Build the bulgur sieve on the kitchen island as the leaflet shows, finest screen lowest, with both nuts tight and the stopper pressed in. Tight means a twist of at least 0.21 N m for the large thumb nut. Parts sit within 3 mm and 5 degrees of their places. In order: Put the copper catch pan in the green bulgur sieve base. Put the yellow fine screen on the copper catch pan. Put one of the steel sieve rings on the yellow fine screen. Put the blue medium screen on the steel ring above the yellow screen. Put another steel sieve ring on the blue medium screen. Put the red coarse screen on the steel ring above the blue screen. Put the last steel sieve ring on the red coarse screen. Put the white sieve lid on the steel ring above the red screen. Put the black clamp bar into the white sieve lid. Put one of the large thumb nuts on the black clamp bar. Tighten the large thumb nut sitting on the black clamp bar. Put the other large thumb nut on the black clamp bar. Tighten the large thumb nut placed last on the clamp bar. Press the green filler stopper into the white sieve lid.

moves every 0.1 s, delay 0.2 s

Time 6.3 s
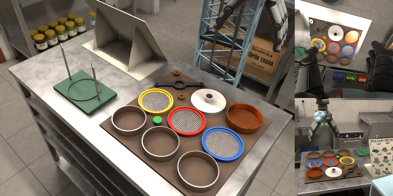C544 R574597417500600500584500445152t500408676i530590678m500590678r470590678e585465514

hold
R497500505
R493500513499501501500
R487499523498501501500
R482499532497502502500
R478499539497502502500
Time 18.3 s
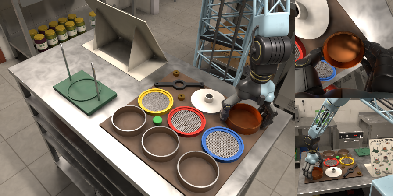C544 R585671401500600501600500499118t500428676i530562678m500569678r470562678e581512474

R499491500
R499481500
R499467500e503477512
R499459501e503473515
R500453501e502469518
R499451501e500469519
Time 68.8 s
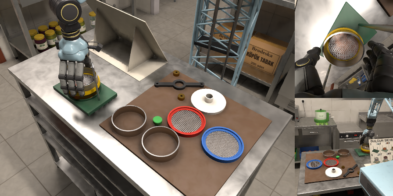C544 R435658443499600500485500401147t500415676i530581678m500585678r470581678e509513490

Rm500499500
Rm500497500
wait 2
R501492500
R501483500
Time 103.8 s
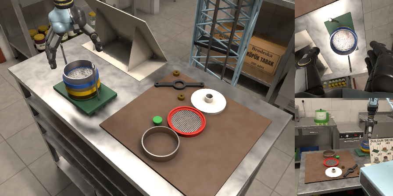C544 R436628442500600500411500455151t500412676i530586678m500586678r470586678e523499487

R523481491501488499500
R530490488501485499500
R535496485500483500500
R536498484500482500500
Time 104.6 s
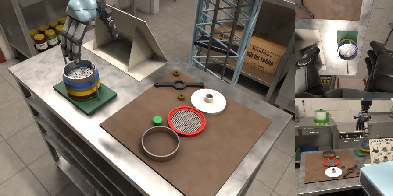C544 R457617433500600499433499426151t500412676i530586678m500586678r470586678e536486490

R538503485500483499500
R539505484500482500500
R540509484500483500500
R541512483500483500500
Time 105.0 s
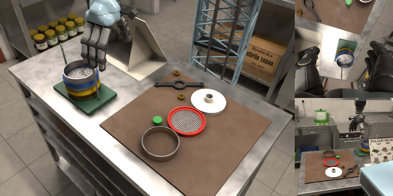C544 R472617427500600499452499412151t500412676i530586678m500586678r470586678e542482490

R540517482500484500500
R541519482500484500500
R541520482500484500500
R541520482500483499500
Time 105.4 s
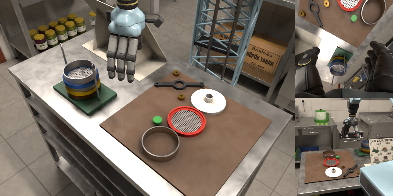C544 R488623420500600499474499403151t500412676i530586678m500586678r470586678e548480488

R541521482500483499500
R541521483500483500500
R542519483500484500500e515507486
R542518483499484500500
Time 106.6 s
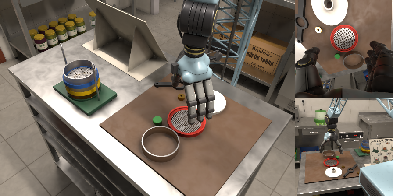C544 R533648400500600499536499407151t500412676i530586678m500586678r470586678e560491473

R500521501
R500516501
R500510500
R500506500
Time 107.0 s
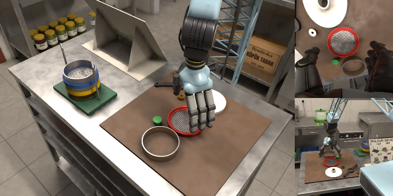C544 R534658400500600499537499407151t500412676i530586678m500586678r470586678e559497468

hold
hold
hold
R500503500
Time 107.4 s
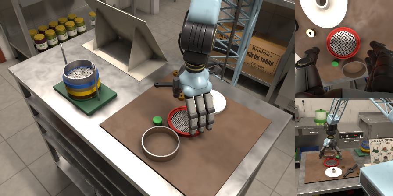C544 R534660400500600499537499407151t500412676i530586678m500586678r470586678e559499467

R500506500
R500511500
R500514500
R499516500
R499515500
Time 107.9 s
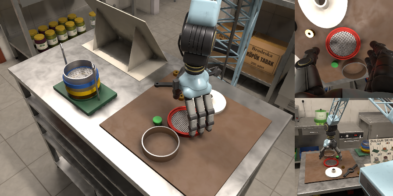C544 R534662400500600499537499407151t500412676i530586678m500586678r470586678e558501466

R499514501
R500514502
R500511501
R501509500
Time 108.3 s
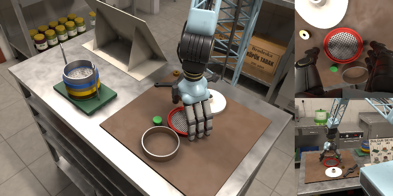C544 R534668400500600499537499407151t500412676i530586678m500586678r470586678e557505464

R501505500
R501503501
hold
hold
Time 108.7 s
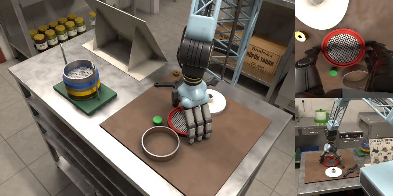C544 R534672400500600499537499407151t500412676i530586678m500586678r470586678e557508463

hold
Rt500502500i500498500m500498500r500498500
R500500500t500506500i500495500m500494500r500495500
Ri500495500r500495500
Rt500504500i500495500m500495500r500495500
Rt500503500i500495500m500495500r500495500
Ri500495500m500495500r500495500
Rt500502500i500495500m500495500r500496500
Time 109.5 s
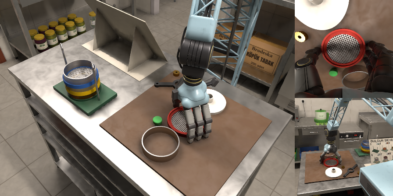C544 R534673400500600499537499407138t500418676i530579678m500579678r470579678e557508463

Rt500503500i500495500m500495500r500496500
Rt500501500i500495500m500499500r500496500
Rt500499500i500495500r500496500
Ri500495500r500496500
Rt500499500i500495500r500495500
Ri500495500r500495500
Ri500501500r500495500
Ri500501500r500495500
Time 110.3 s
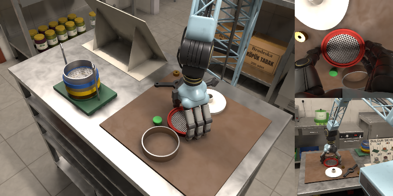C544 R535673400500600499537499407134t500418676i530568678m500575678r470569678e557508462

Rt500507501i500498500m500498500r500499500
Rt500513502i500494501m500495501r500497501
Rt500518503i500491501m500493502r500494501
Rt500518503i500490501m500492502r500491501
Rt500518502i500489501m500491501r500489501
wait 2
R499495500
R499489500
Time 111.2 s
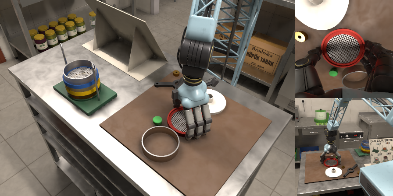C544 R534673400500600499537499407129t500421676i530568678m500574678r470567678e557508462

R499481500
R500476501
R499469500
R499464501e507477513
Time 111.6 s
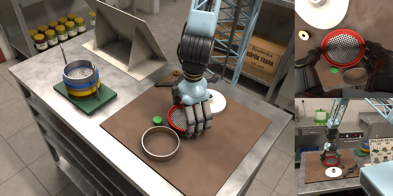C544 R534668400500600499537499407129t500421676i530568678m500574678r470567678e557505464

R495460502e506475515
R490460504501501500500
R481462507501505500500
R473467510500509499500
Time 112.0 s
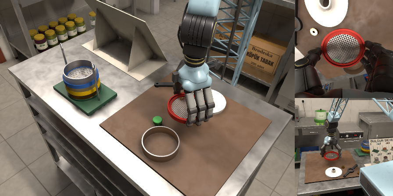C544 R533653401500600499537499407129t500421676i530568678m500574678r470567678e559496469

R466472513500511499500
R461475515501511500500
R459477515501512500500
R459478515500512500500
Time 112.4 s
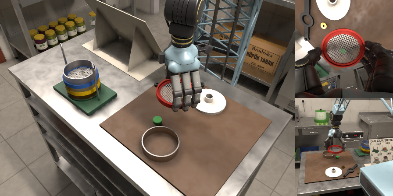C544 R522641405501600499525499403129t500421676i530568678m500574678r470567678e557488477

R458477515500512500500
R457475515500511500500
R458475514500511500500
R458475514500511500500
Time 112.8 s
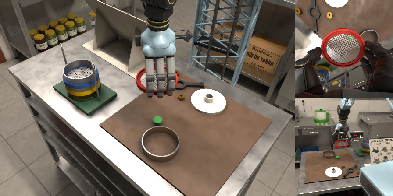C544 R505631411500600499509499400129t500421676i530568678m500574678r470567678e551484483

R458477516501512500500
R458479517501512500500
R459481518500511500500e490498508
R459483518500510500500
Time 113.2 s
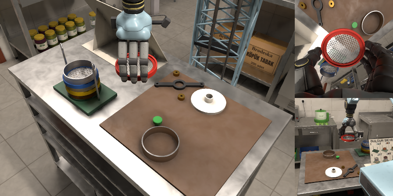C544 R489622417500600499493499400129t500421676i530568678m500574678r470567678e546481488

R458486518500508501500
R457491519500506500500
R457495520500504500500
R457498521500504500500
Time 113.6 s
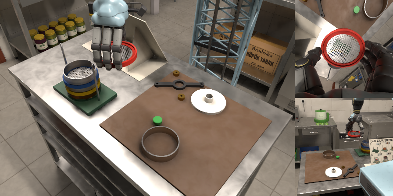C544 R472615424500600499480499402129t500421676i530568678m500574678r470567678e542481492

R456499521500504501500
R455499521500504501500
R455499521500504500500
R457501519500504500500
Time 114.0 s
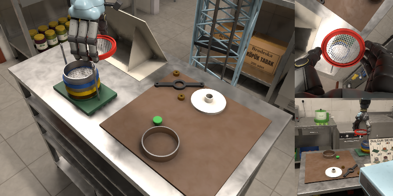C544 R455615433500600499475499403129t500421676i530568678m500574678r470567678e533484495

R465508517500504500500
R474517514500503501500
R484526510
R491531506
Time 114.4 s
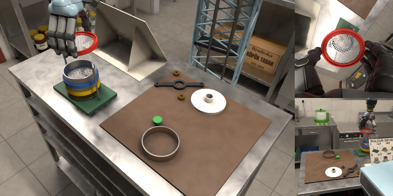C544 R439617440501600499469499405129t500421676i530568678m500574678r470567678e523489497

R497534503
R500532501
R501528500
R501523499
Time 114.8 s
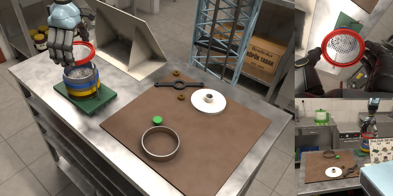C544 R436629443500600499469499405129t500421676i530568678m500574678r470567678e518496496

R500519499
R500515499
R500511500
R500506500
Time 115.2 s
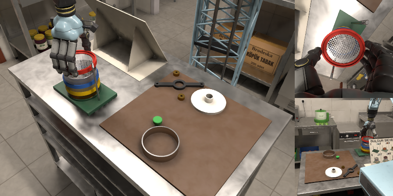C544 R436638442500600499469499405129t500421676i530568678m500574678r470567678e515501494

hold
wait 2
R500500500
R500502500e501502497
R499504501e500503497
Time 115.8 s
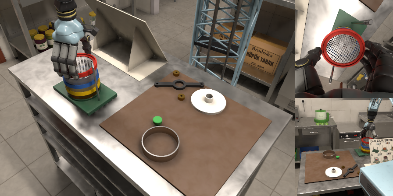C544 R436641442499600499469499405129t500421676i530568678m500574678r470567678e514502493

R500505501e499503498
R500504501e498503499
R500504500e499503499
R500503500e499503498
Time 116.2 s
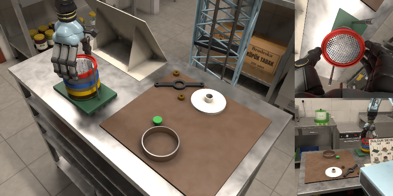C544 R436642443500600499469499405129t500421676i530568678m500574678r470567678e514503492

R500503500
R501502501
R501502501
R501502500
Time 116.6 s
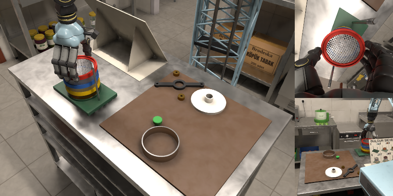C544 R435644443499600499469499405129t500421676i530568678m500574678r470567678e514504492

R500503500
hold
R499502500
R500500500
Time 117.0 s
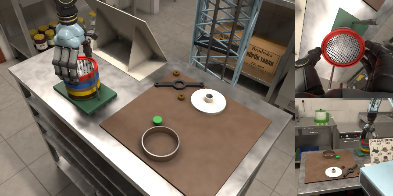C544 R436645443499600499469499405129t500421676i530568678m500574678r470567678e514505492

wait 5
Rt500513502i500492500m500494501r500493500
Rt500504501i500497500m500498500r500498500
Rt500499500i500501500m500501500r500501500
hold
Ri500501500m500501500r500501500
Rt500499500i500501500m500501500r500501500
Rt500497500i500503500m500503500r500503500
Rt500495500i500509500m500506500r500509500
Rt500494500i500512500m500509500r500512500
Rt500496501i500512500m500508500r500513500
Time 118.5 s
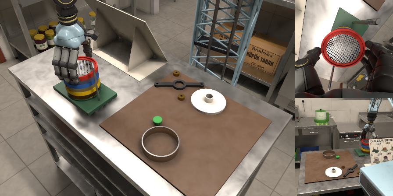C544 R436645443499600499469499405135t500418675i530570678m500576678r470570678e514505492

hold
Rm500501500
Rm500499500
hold
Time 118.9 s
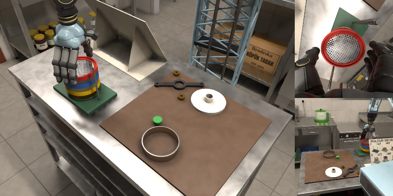C544 R436645443499600499469499405151t500412676i530585678m500586678r470585678e514505492

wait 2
R500494500
R500487500
R500479499
R501475499
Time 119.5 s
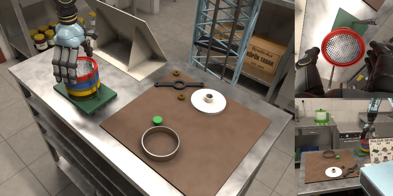C544 R436643442499600499469499405150t500412676i530585678m500585678r470585678e514504492

R500468499
R500463500
R503460498
R508462493500501499500
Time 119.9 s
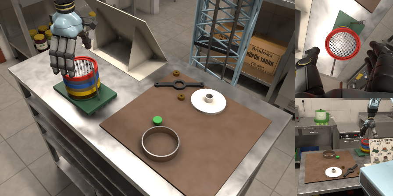C544 R436633442499600499469499405150t500412676i530585678m500585678r470585678e517499494

R516470486500503499500
R523479481500504499500
R530488474501505500500
R534494469501506500500
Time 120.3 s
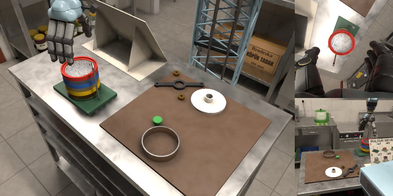C544 R440619439500600499466499406150t500412676i530585678m500585678r470585678e522492496

R537499467501507500500
R536501468500507500500
R536500468500506500500
R535500468500506499500e522502482
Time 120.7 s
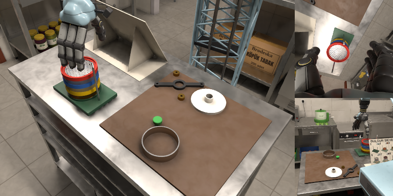C544 R453617427500600500458499409150t500412676i530585678m500585678r470585678e530489491

R535502467500506499500
R534507468500506500500
R533512469500505500500
R532516470500505500500
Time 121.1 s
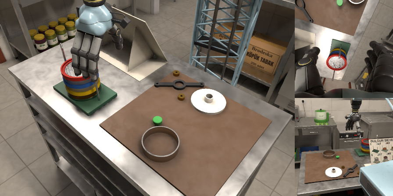C544 R467617413500600500451500413150t500412676i530585678m500585678r470585678e539490484

R533518471500505500500
R534519471500505500500
R535520470500505500500
R534520468499505500500
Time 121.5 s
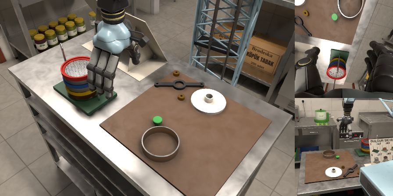C544 R480624401500600500444500417150t500412676i530585678m500585678r470585678e546494476

R533521468499505500500
R533521468499505500500
R533522470500505500500
R532521471500505500500
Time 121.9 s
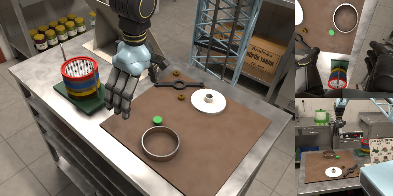C544 R494632389500600500438500421150t500412676i530585678m500585678r470585678e552501469

R529522474500505500500
R525523478499505500500
R517525485
R510526491
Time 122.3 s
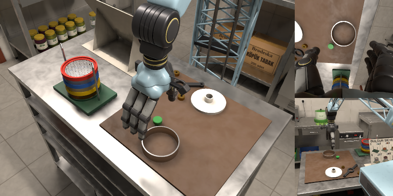C544 R506641377500600501433500426150t500412676i530585678m500585678r470585678e558510461

R504526496e501518492
R501524498e500517492
R500520500
R500514500
